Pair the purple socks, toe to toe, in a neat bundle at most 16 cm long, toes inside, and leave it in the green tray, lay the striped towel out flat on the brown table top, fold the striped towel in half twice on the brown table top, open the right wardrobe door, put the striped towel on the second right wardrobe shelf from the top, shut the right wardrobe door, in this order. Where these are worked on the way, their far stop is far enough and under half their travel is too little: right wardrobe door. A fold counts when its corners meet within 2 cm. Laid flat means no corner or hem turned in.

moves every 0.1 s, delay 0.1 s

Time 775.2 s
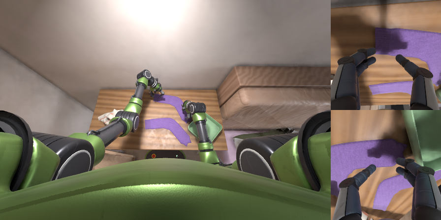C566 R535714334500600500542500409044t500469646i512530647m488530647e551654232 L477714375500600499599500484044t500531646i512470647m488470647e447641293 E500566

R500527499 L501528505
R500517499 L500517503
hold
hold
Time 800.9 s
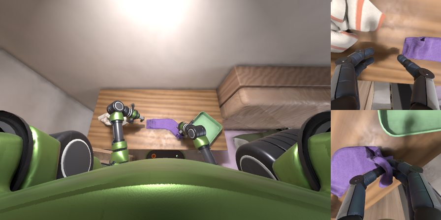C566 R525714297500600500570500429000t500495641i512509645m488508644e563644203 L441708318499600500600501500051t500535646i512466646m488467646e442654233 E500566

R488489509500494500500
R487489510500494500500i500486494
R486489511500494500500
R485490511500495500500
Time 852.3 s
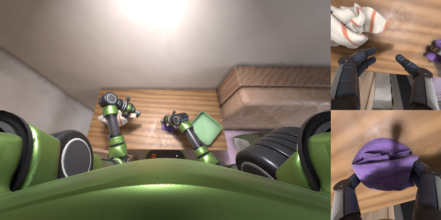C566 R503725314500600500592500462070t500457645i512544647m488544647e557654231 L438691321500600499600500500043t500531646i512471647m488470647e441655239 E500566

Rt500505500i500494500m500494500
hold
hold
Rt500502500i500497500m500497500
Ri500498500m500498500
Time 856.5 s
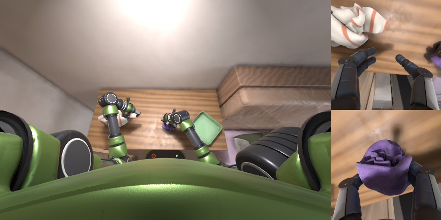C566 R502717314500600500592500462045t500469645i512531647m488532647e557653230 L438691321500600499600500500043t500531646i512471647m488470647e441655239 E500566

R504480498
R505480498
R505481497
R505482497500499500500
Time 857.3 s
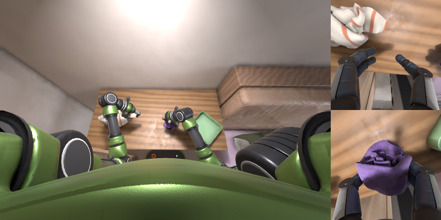C566 R505706313500600500593500463045t500469645i512531647m488532647e558653228 L438691321500600499600500500043t500531646i512471647m488470647e441655239 E500566

R515486496500498500500
R516488496500498500500
R517490497
R515493497
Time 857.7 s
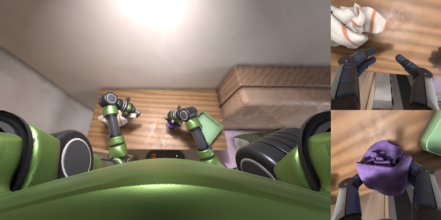C566 R510702312500600500594500465045t500469645i512531647m488532647e558653226 L438691321500600499600500500043t500531646i512471647m488470647e441655239 E500566

R512494498500499500500
R508496498
hold
hold
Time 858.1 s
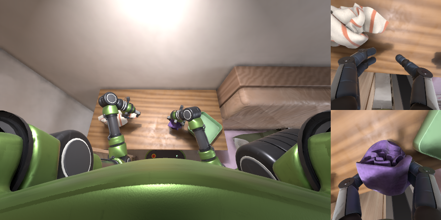C566 R514700312500600500594500466045t500469645i512531647m488532647e557652224 L438691321500600499600500500043t500531646i512471647m488470647e441655239 E500566

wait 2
R503499499501499499500
R506499499
R512499499
R516499498500498500500
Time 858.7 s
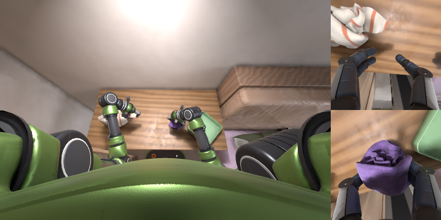C566 R515700312501600501594500467045t500469645i512531647m488532647e557652223 L438691321500600499600500500043t500531646i512471647m488470647e441655239 E500566

R521498498500497500500
R523498498
R525498498500497500500
R526498498500497500500
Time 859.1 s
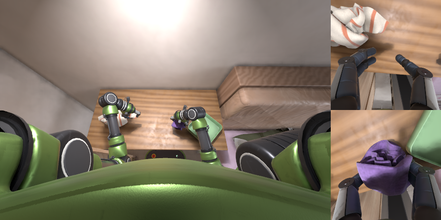C566 R520699311500600501595500469045t500469645i512531647m488532647e555652222 L438691321500600499600500500043t500531646i512471647m488470647e441655239 E500566

R526498499500497500500
R526499499500497500500
R525499499500497500500
R525500498500497499500
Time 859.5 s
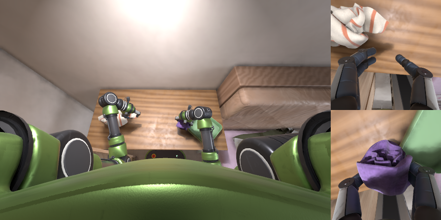C566 R528699311500600501596500472045t500469645i512531647m488532647e552652220 L438691321500600499600500500043t500531646i512471647m488470647e441655239 E500566

R526499499500496499500
R526499500
R526499500500497500500
R526499500500497500500
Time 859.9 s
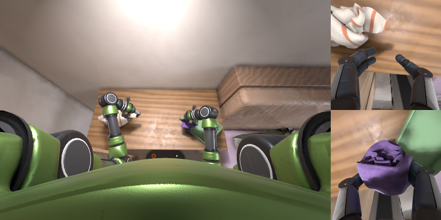C566 R536699311500600501597500475045t500469645i512531647m488532647e549652221 L438691321500600499600500500043t500531646i512471647m488470647e441655239 E500566

R525500499500496500500
R525500499
R527500498500496499500
R529500498500496499500
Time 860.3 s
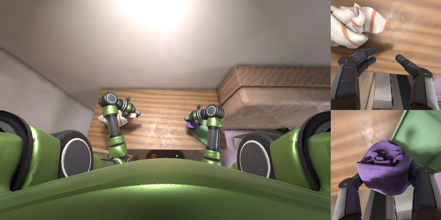C566 R544699311500600501598500479045t500469645i512531647m488532647e546652222 L438691321500600499600500500043t500531646i512471647m488470647e441655239 E500566

R531501498500496499500
R531502498500496500500
R531504498500496500500
R530505497500496500500
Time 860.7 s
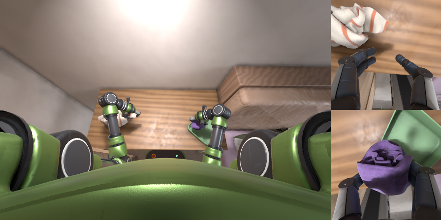C566 R553699311500600501599500483045t500469645i512531647m488532647e544653226 L438691321500600499600500500043t500531646i512471647m488470647e441655239 E500566

R528507497500496499500
R525507498500496499500
R521508498500496499500
R517508499500496500500
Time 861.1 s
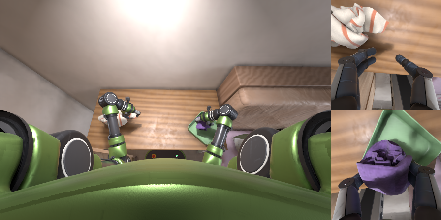C566 R562701310500600501599500487045t500469645i512531647m488532647e543653230 L438691321500600499600500500043t500531646i512471647m488470647e441655239 E500566

R512511499
R508514499499498500500
R505519498
R504522498
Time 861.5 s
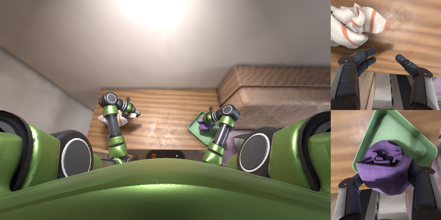C566 R567705310500600501600500491045t500469645i512531647m488532647e544654232 L438691321500600499600500500043t500531646i512471647m488470647e441655239 E500566

R503524498
R502525498
R502525497
R502525495
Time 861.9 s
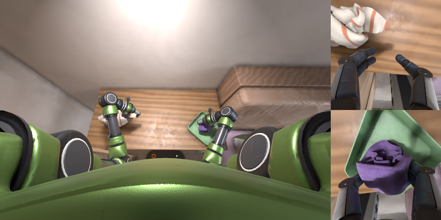C566 R568712310500600500600500491045t500469645i512531647m488532647e544654233 L438691321500600499600500500043t500531646i512471647m488470647e441655239 E500566

R502523493
R502520492
R501516492
R500512493
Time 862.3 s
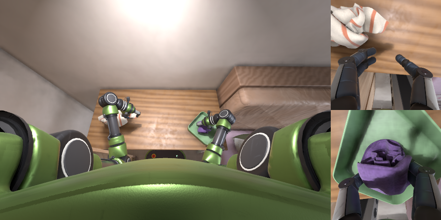C566 R568720309500600500600500491045t500469645i512531647m488532647e543654232 L438691321500600499600500500043t500531646i512471647m488470647e441655239 E500566

R500508495
hold
hold
hold
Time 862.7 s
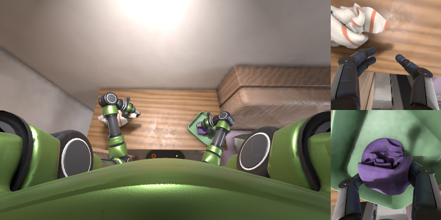C566 R569723307500600500600500491045t500469645i512531647m488532647e543654232 L438691321500600499600500500043t500531646i512471647m488470647e441655239 E500566

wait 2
Rt500497500i500502500m500502500
Rt500493500i500506500m500506500
Rt500490500i500509500m500508500
Ri500508500m500507500
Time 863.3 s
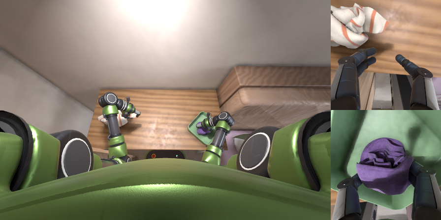C566 R569723307500600500600500491052t500465645i512534647m488535647e543654232 L438691321500600499600500500043t500531646i512471647m488470647e441655239 E500566

hold
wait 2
Rt500496500i500504500m500504500
Rt500495500i500505500m500505500
hold
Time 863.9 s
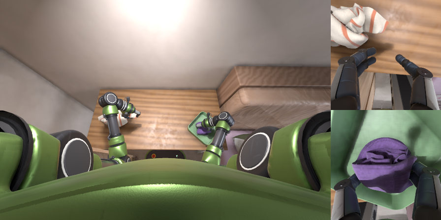C566 R569723307500600500600500491065t500458645i512541647m488540647e543654232 L438691321500600499600500500043t500531646i512471647m488470647e441655239 E500566

hold
Rt500496500i500504500m500504500
Rt500495500i500505500m500505500
hold
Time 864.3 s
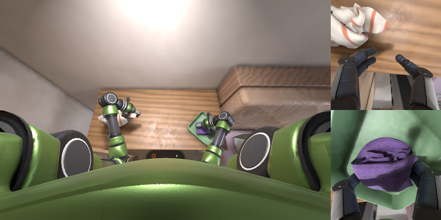C566 R569723307500600500600500491076t500453645i512546647m488546647e543654232 L438691321500600499600500500043t500531646i512471647m488470647e441655239 E500566

hold
Rt500496500i500504500m500504500
Rt500495500i500505500m500505500
hold
hold
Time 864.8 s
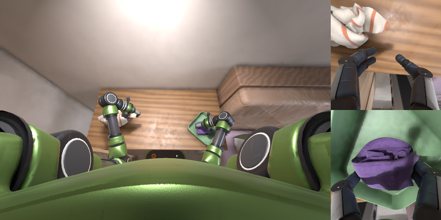C566 R569723307500600500600500491087t500447645i512551647m488551647e543654232 L438691321500600499600500500043t500531646i512471647m488470647e441655239 E500566

Rt500496500i500504500m500504500
Rt500495500i500505500m500505500
hold
hold
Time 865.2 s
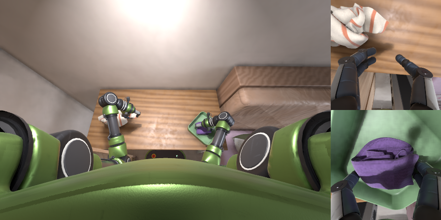C566 R569723307500600500600500491097t500442645i512557647m488556647e543654232 L438691321500600499600500500043t500531646i512471647m488470647e441655239 E500566

Rt500496500i500504500m500504500
Rt500495500i500505500m500506500
hold
hold
Rt500496500i500504500m500504500
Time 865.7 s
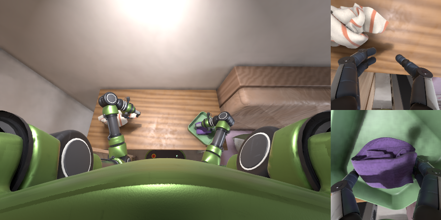C566 R569723307500600500600500491108t500437645i512562647m488562647e543654232 L438691321500600499600500500043t500531646i512471647m488470647e441655239 E500566

Rt500495500i500505500m500505500
hold
hold
Rt500496500i500504500m500504500
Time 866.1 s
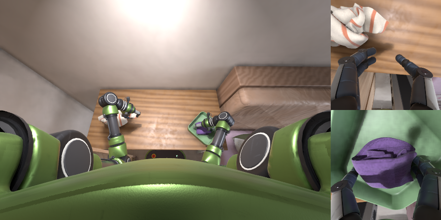C566 R569723307500600500600500491119t500431645i512567647m488568647e543654232 L438691321500600499600500500043t500531646i512471647m488470647e441655239 E500566

Rt500496500i500505500m500504500
Rt500496500
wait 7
R499500499
R497500500t500499500i500501500m500501500
R496499500
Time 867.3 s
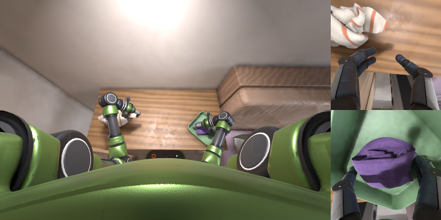C566 R569723307500600500600500491126t500426645i512572647m488572647e543654232 L438691321500600499600500500043t500531646i512471647m488470647e441655239 E500566

R495498499t500499500i500501500m500502500
R496495499
R497493499
R498487500
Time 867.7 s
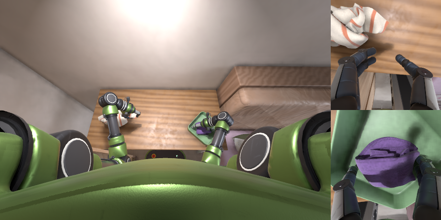C566 R567723307500600500600500491126t500425645i512574647m488574647e543654231 L438691321500600499600500500043t500531646i512471647m488470647e441655239 E500566

R499482500
R500475499
R500470499m500499500
R500468499
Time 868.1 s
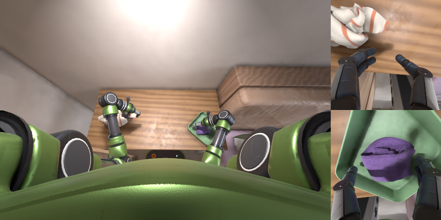C566 R567717307500600501600500491126t500425645i512574647m488574647e543653230 L438691321500600499600500500043t500531646i512471647m488470647e441655239 E500566

R499468499t500504500i500496500m500496500
R495468500t500505502i500497501m500498501
R490467501t500512504i500492503m500492503
R484467504t500505500i500496500m500496500
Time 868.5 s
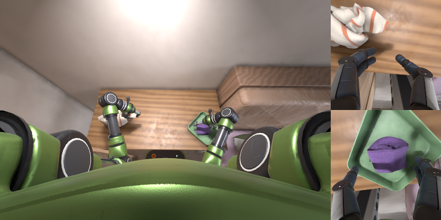C566 R566707308500600501600500491125t500429646i512571647m488571647e542653230 L438691321500600499600500500043t500531646i512471647m488470647e441655239 E500566

R479468505t500506499i500493499m500493499
R475472507t500504498i500493498m500494498
R473478508t500502500i500499500m500500499
R470483509501501500500t500500499i500499499m500500499
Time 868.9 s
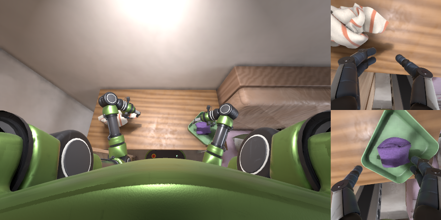C566 R560697310501600500600499491108t500437646i512562647m488562647e543653229 L438691321500600499600500500043t500531646i512471647m488470647e441655239 E500566

R469487510501502501500t500507499i500492499m500493499
R467490510501503501500t500509499i500490499m500489499
R465493510500503501500t500511500i500489500m500489500
R464494510500503501500t500512500i500487500m500488500
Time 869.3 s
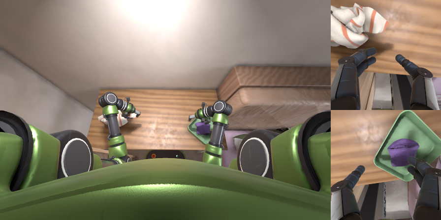C566 R550693313501600501599499489094t500444645i512555646m488555646e546653228 L438691321500600499600500500043t500531646i512471647m488470647e441655239 E500566

R463494510t500503500i500496500m500497500
R461494511500503501500t500511500i500491500m500491500
R459495511t500505500m500494500
R458495512501503500500t500512500i500488500m500488500
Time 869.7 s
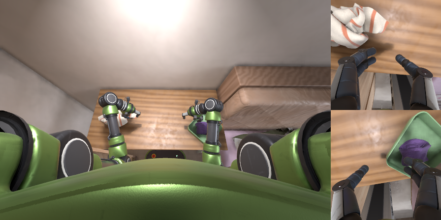C566 R538692317500600500599500486075t500454646i512545646m488547647e549654229 L438691321500600499600500500043t500531646i512471647m488470647e441655239 E500566

R459496512t500512500i500488500m500488500
R464496511501502501500t500512500i500489500m500488500
R471497508t500506499i500495500m500495500
R482498504500501501500t500514496i500489498m500489498
